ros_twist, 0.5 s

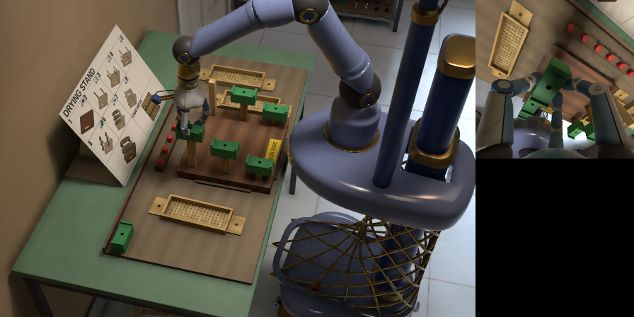R 479 194 197, 0 6 -100, 14 -99 -6, 30, tips 0 -32 147, 14 13 143, -13 13 143. Base. Camera -87 1312 1420, 24 -63 -74, -93 -36 0

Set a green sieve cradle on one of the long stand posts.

twist: {linear: {x: 0.000, y: 0.000, z: 0.000}, angular: {x: 0.00, y: 0.00, z: 0.00}}
gripper: {position: 0.059}
thumb: {thumb_x: 0.000, thumb_y: -0.030, thumb_z: 0.002}
index: {index_x: 0.035, index_y: 0.018, index_z: 0.007}
middle: {middle_x: -0.037, middle_y: 0.019, middle_z: 0.007}
cmd_vel: {linear: {x: 0.000, y: 0.000}, angular: {z: 0.000}}
